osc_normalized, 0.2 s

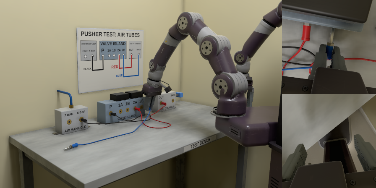R 286 1 94, 0 0 -100, 0 -100 0, 94. L 476 394 57, 22 13 -97, 50 -87 0, 14. Base. Camera -932 766 393, 96 -23 -18, -23 -97 1

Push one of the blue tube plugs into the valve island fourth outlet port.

[-0.001, -0.001, 0.000, 0.000, 0.000, 0.000, -1.00, 0.018, 0.009, -0.001, 0.009, 0.005, -0.001, 1.00, 0.000, 0.000, 0.000]
